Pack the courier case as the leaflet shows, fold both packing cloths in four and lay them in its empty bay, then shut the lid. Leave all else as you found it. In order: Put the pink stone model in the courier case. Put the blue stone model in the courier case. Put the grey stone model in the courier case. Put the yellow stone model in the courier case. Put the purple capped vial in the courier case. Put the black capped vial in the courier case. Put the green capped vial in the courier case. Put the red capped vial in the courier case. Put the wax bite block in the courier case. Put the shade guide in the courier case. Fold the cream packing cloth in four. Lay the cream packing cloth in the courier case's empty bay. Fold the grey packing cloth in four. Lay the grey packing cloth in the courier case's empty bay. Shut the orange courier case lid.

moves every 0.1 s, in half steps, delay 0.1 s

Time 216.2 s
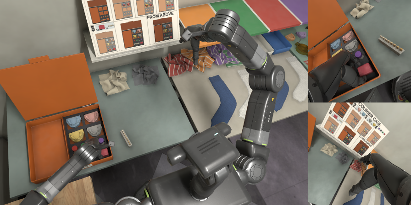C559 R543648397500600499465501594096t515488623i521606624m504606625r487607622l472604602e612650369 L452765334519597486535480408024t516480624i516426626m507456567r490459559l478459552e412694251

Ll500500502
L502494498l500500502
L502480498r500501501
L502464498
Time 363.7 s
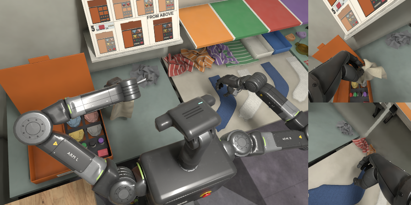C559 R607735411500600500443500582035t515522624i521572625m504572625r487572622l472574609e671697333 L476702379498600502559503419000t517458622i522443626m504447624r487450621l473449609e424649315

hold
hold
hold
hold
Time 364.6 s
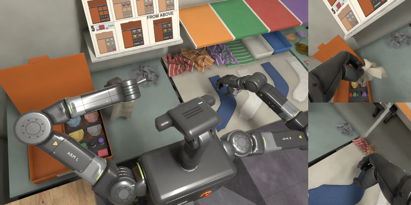C559 R607735411500600500443500582035t515522624i521572625m504572625r487572622l472574609e671697333 L476702379498600502559503419000t517458622i522443626m504447624r487450621l473449609e424649315

hold
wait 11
L469498488500502500500
L437498476500504500500
L422496469502506500500
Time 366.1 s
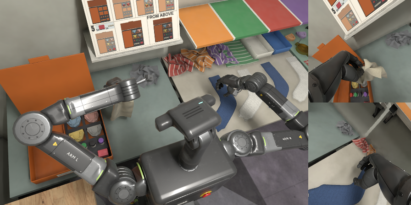C559 R607735411500600500443500582035t515522624i521572625m504572625r487572622l472574609e671697333 L474702378498600502558503419000t517458622i522443626m504447624r487450621l473449609e422650313

L422496469
L428496469500504500500e463538427
L430496471500504502500e469538426
L428498471500506502500e471546424
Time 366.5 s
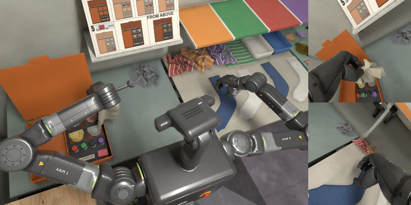C559 R606734411500600500443500582035t515522624i521572625m504572625r487572622l472574609e671697333 L458701371498600503555504417000t517458622i522443626m504447624r487450621l473449609e412659297

L426500469
L426498469500504500500
L424498469500504500500
L424498469500504500500
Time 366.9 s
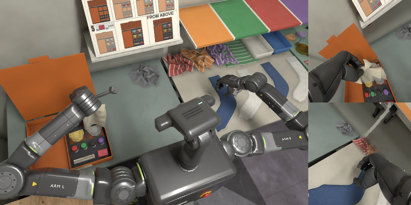C559 R606735411500600500443500582035t515522624i521572625m504572625r487572622l472574609e671697333 L443701364497600503552504415000t517458622i522443626m504447624r487450621l473449609e407670281

L426498469500506502500
L428498469
L432498471500504500500
L438500474500504500500
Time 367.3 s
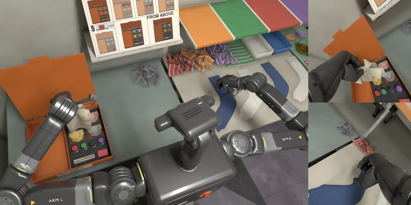C559 R606735411500600500443500582035t515522624i521572625m504572625r487572622l472574609e671697333 L427701357497600504549505413000t517458622i522443626m504447624r487450621l473449609e405681268

L442502474
L445502476500502502500
L447502478502502502500
L449502477502502500500
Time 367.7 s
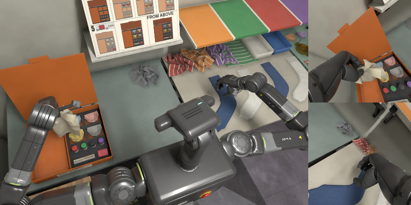C559 R606734411500600500443500582035t515522624i521572625m504572625r487572622l472574609e671697333 L415701351497600504547505412000t518458622i522443626m504447624r487450621l473449609e407689260

L448502474500502500500
L447502476500502500500
L447504478500502500500
L447504478500504502500
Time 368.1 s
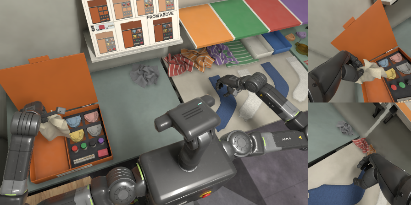C559 R606734411500600500443500582035t515522624i521572625m504572625r487572622l472574609e671697333 L404702346497600505546506411000t518458622i522443626m504447624r487450621l473449609e408695254

L447504478e509526487
L455508481
L465514486502502500500
L479528491
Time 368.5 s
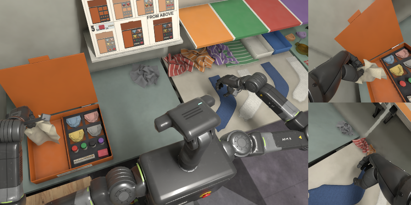C559 R606734411500600500443500582035t515522624i521572625m504572625r487572622l472574609e671697333 L393703341496600505544506410000t518458622i522443626m504447624r487450621l473449609e410699252

L490536495
L496538500
L496538500502500502500
L496540498
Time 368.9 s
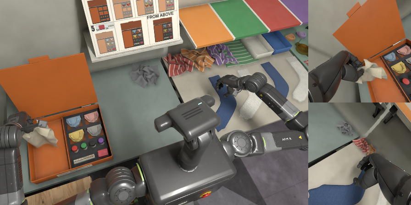C559 R606734411500600500443500582035t515522624i521572625m504572625r487572622l472574609e671697333 L390710339497600506543507410000t518458622i522443626m504447624r487450621l473449609e412703248

L496538498
L498524500
hold
hold
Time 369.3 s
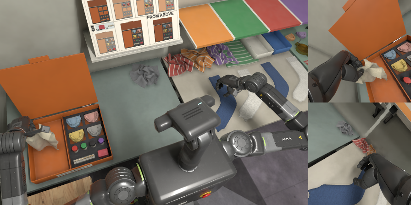C559 R606734411500600500443500582035t515522624i521572625m504572625r487572622l472574609e671697333 L389717339496600507543508410000t518458622i522443626m504447624r487450621l473449609e414706245

hold
hold
hold
L502498506
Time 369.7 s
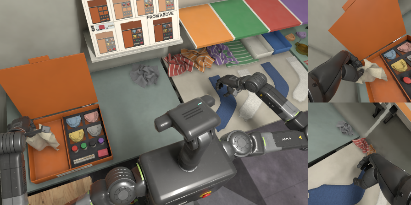C559 R606734411500600500443500582035t515522624i521572625m504572625r487572622l472574609e671697333 L389718339496600507543508410000t518458622i522443626m504447624r487450621l473449609e414706245

hold
hold
hold
hold
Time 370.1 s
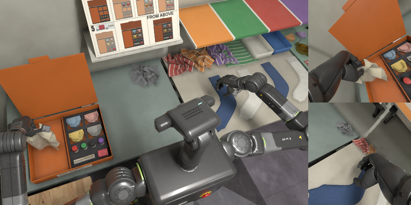C559 R606734411500600500443500582035t515522624i521572625m504572625r487572622l472574609e671697333 L390717339496600507543508410000t518458622i522443626m504447624r487450621l473449609e414706245

hold
hold
hold
hold
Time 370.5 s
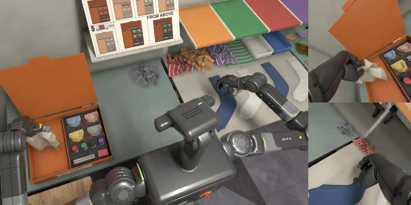C559 R606734411500600500443500582035t515522624i521572625m504572625r487572622l472574609e671697333 L390717339496600507543508410000t518458622i522443626m504447624r487450621l473449609e414706245

hold
hold
Le500488496
Le503478486
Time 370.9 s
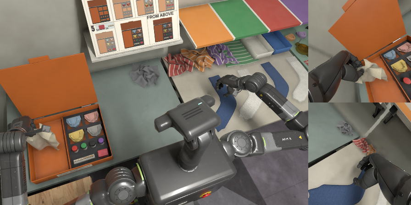C559 R606734411500600500443500582035t515522624i521572625m504572625r487572622l472574609e671697333 L390717339496600507543508410000t518458622i522443626m504447624r487450621l473449609e414706245

Le503472486
Le503476488
Le503480488
Le503478490
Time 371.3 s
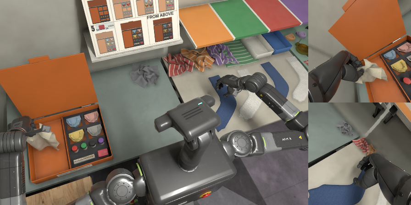C559 R606734411500600500443500582035t515522624i521572625m504572625r487572622l472574609e671697333 L390717339496600507543508410000t518458622i522443626m504447624r487450621l473449609e414701243

hold
hold
hold
hold
hold
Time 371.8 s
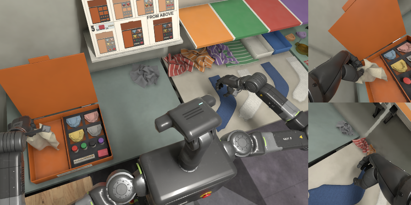C559 R606735411500600500443500582035t515522624i521572625m504572625r487572622l472574609e671696333 L390717339496600507543508410000t518458622i522443626m504447624r487450621l473449609e415698242

hold
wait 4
Re502500500 Le520390473
Le530348468
Le530344478
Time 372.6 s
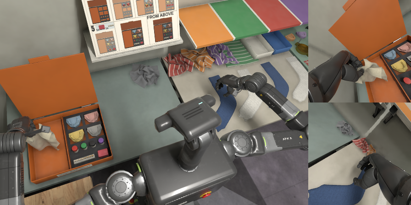C559 R606734411500600500443500582035t515522624i521572625m504572625r487572622l472574609e671696333 L389718338496600507544508410000t518458622i522443626m504447624r487450621l473449609e415696240

L505488512500502502500e527350492
Le524360504
Le521382511
hold
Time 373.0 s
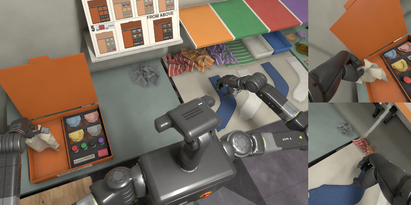C559 R606734411500600500443500582035t515522624i521572625m504572625r487572622l472574609e671697333 L389718338496600508544509411000t518458622i522443626m504447624r487450621l473449609e419678237

hold
hold
hold
hold
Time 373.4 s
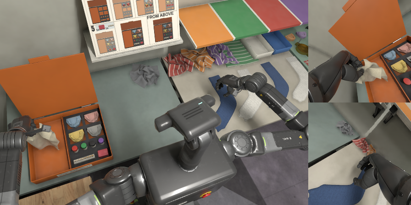C559 R606734411500600500443500582035t515522624i521572625m504572625r487572622l472574609e671697333 L390717339496600507543509410000t518458622i522443626m504447624r487450621l473449609e421669238

hold
hold
hold
L495510508
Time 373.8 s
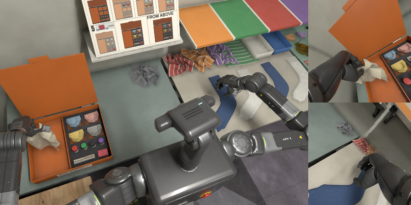C559 R606734411500600500443500582035t515522624i521572625m504572625r487572622l472574609e671697333 L390717339496600507543509410000t518458622i522443626m504447624r487450621l473449609e421669238

L493520514502502500500
L493524518
L495522518502502500500
L495524518
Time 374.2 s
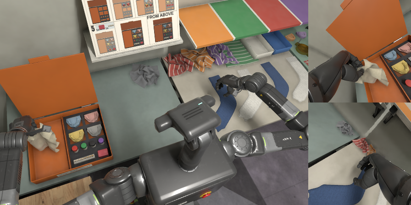C559 R606734411500600500443500582035t515522624i521572625m504572625r487572622l472574609e671697333 L388721342496600508542510410000t518458622i522443626m504447624r487450621l473449609e419671240

L493524520502502502500
L492524524
L492526526502502500500
L492526526502502500500
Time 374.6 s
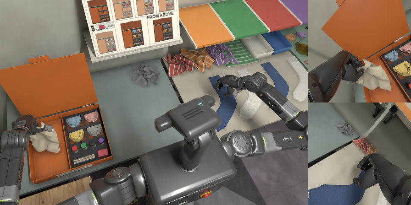C559 R606734411500600500443500582035t515522624i521572625m504572625r487572622l472574609e671697333 L387727346495599510541511410000t518458622i522443626m504447624r487450621l473449609e417673243

L490524525
L492524526500502502500
L492524526502502502500
L494524524
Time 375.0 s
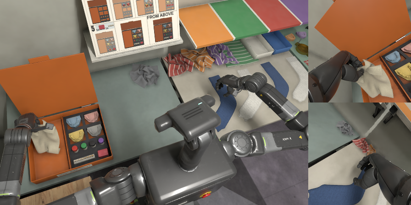C559 R606734411500600500443500582035t515522624i521572625m504572625r487572622l472574609e671697333 L385732351495599511540512409000t518458622i522443626m504447624r487450621l473449609e413678247

L492524524502502500500
L492522524
L491520521
L493512514
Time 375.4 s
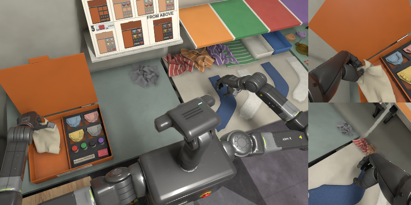C559 R606734411500600500443500582035t515522624i521572625m504572625r487572622l472574609e671697333 L384737356495599512539513409000t518458622i522443626m504447624r487450621l473449609e411683251

hold
hold
hold
L500500502
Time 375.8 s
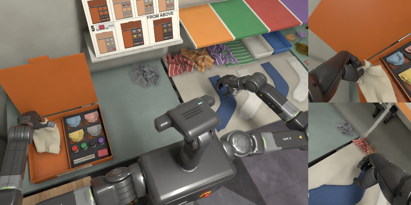C559 R606734411500600500443500582035t515522624i521572625m504572625r487572622l472574609e671697333 L383738357494599512539513409000t518458622i522443626m504447624r487450621l473449609e410684252

hold
L500500502
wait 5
L497500512502502500500
L494500524
L494500530502502502500
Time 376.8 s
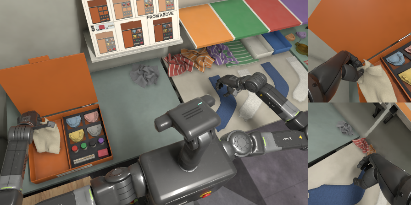C559 R606734411500600500443500582035t515522624i521572625m504572625r487572622l472574609e671697333 L383739357494599513538514409000t518458622i522443626m504447624r487450621l473449609e409685253

L494500528502502502500
L494500528502502500500
L494500528502502500500
L496500526502502502500
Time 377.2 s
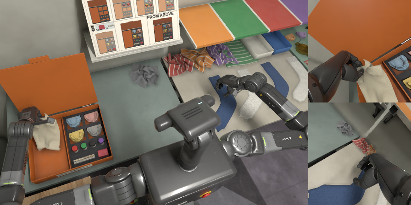C559 R606734411500600500443500582035t515522624i521572625m504572625r487572622l472574609e671697333 L382739363494599514537515408000t518458622i522443626m504447624r487450621l473449609e407691257

L496500526502502502500
L497504522502502500500
L497510516
L499518510
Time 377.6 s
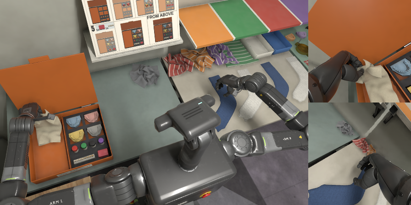C559 R606734411500600500443500582035t515522624i521572625m504572625r487572622l472574609e671697333 L381739368494599516535517408000t518458622i522443626m504447624r487450621l473449609e406695262

L498524506
L498526504
L500524504
L500516502
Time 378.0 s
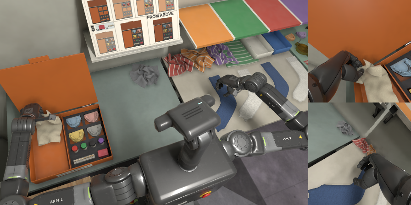C559 R606734411500600500443500582035t515522624i521572625m504572625r487572622l472574609e671697333 L380744370494599516535517408000t518458622i522443626m504447624r487450621l473449609e406697263

hold
hold
hold
hold
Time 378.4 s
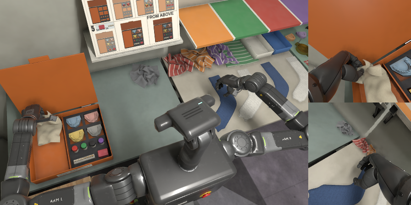C559 R606734411500600500443500582035t515522624i521572625m504572625r487572622l472574609e671697333 L380746370494599516535517408000t518458622i522443626m504447624r487450621l473449609e406698263

hold
hold
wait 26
L500510500498502500500
L500520496496504500500
